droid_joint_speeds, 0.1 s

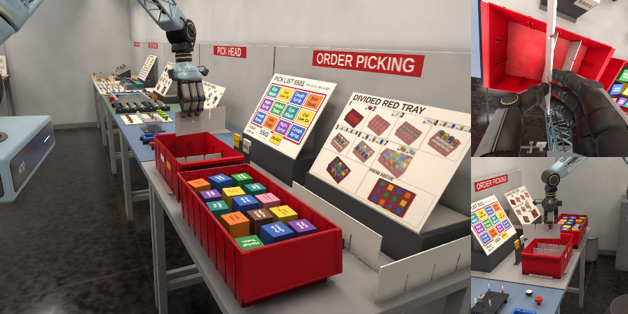R joints -54 41 -7 86 -3 56 119, 571 533 266, 6 -13 -99, 36 -92 14, 0, tips 0 -11 175, 30 9 177, 0 9 178, -30 9 177. Torso joints 629. Base. Camera 380 -726 508, 27 91 -31, 96 -28 2

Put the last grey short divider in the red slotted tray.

[-0.26, 0.09, 0.01, -0.07, 0.01, 0.01, 0.27, 1.00, 0.000, 0.000, 0.000, 0.000, 0.000, 0.000, 0.000, 0.000, 0.000, 0.000, 0.000, 0.000, 0.000, 0.000, 0.000, 0.00]
